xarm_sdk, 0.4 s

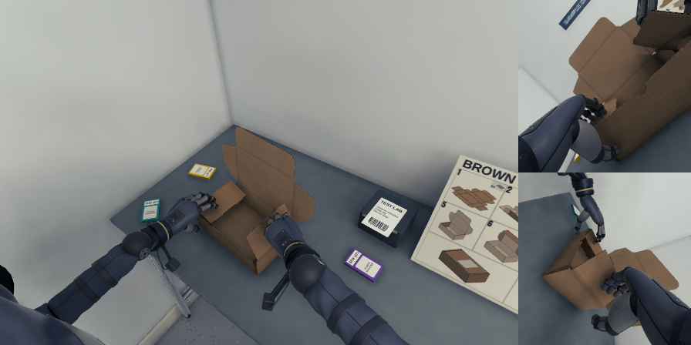R 529 -63 960, 57 6 -82, 32 90 29, 48, tips 15 15 124, 21 78 126, 4 79 126, -13 79 122, -27 82 110. L 538 199 907, 65 -6 -76, -72 29 -63, 64, tips 15 -10 125, 21 -87 125, 4 -92 125, -13 -89 121, -28 -84 109. Base. Camera 112 -276 1655, 61 39 -69, 47 -88 -9
right.set_servo_cartesian([528.8, -62.9, 960.5, 160.5, 29.5, 150.5])
right.set_gripper_position(428)
right.move_thumb(15.0, 15.2, 124.3)
right.move_index(20.6, 77.9, 125.6)
right.move_middle(4.4, 79.1, 125.9)
right.move_ring(-12.7, 78.9, 121.8)
right.move_little(-27.3, 81.6, 109.7)
left.set_servo_cartesian([537.6, 199.3, 907.0, -140.2, 8.4, -104.9])
left.set_gripper_position(570)
left.move_thumb(14.8, -10.1, 124.6)
left.move_index(21.1, -87.2, 125.2)
left.move_middle(4.0, -91.8, 125.4)
left.move_ring(-12.8, -89.0, 121.3)
left.move_little(-27.6, -84.4, 109.2)
base.move(0.0, 0.0, 0.0)

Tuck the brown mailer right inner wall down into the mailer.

right.set_servo_cartesian([547.7, -15.3, 930.0, 162.2, 29.5, 157.6])
right.set_gripper_position(437)
right.move_thumb(15.0, 14.8, 124.8)
right.move_index(21.3, 79.8, 125.1)
right.move_middle(4.5, 79.1, 124.9)
right.move_little(-27.2, 81.8, 109.6)
left.set_servo_cartesian([538.1, 200.2, 901.7, -141.2, 8.0, -105.0])
left.set_gripper_position(438)
left.move_thumb(15.7, -13.1, 124.6)
left.move_index(20.9, -85.1, 125.3)
left.move_middle(4.5, -85.3, 125.0)
left.move_ring(-12.8, -87.4, 121.3)
left.move_little(-27.7, -84.2, 109.2)
